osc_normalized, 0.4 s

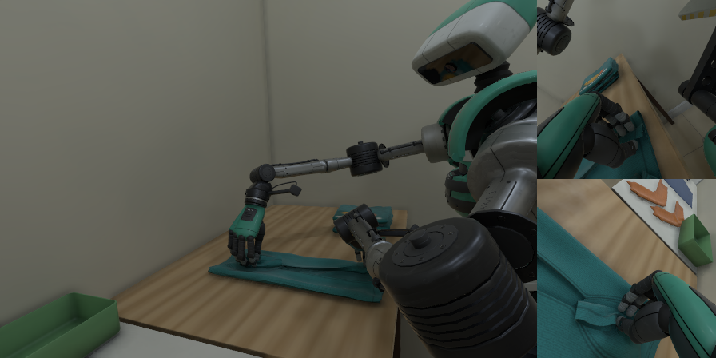R 579 52 831, 7 -15 -99, 4 99 -14, 6, tips 15 37 124, 21 58 125, 4 59 125, -13 58 122, -28 60 109. L 281 12 826, -1 -31 -95, 3 95 -31, 13, tips 15 -33 124, 21 -61 125, 4 -62 125, -13 -62 122, -28 -62 109. Base. Camera 205 773 1160, 40 -90 -15, -92 -40 -6

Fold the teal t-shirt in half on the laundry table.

[0.010, 0.172, 0.011, 0.013, 0.000, -0.001, 0.49, 0.000, -0.032, -0.002, 0.000, 0.034, 0.000, 0.000, 0.040, 0.000, 0.000, 0.042, 0.000, 0.004, 0.046, 0.000, 0.011, 0.115, 0.013, 0.000, 0.000, 0.000, 0.52, 0.000, 0.010, 0.000, 0.001, -0.023, -0.001, 0.000, -0.018, 0.000, 0.000, -0.017, 0.000, 0.000, -0.019, 0.000, 0.000, 0.000, 0.000]
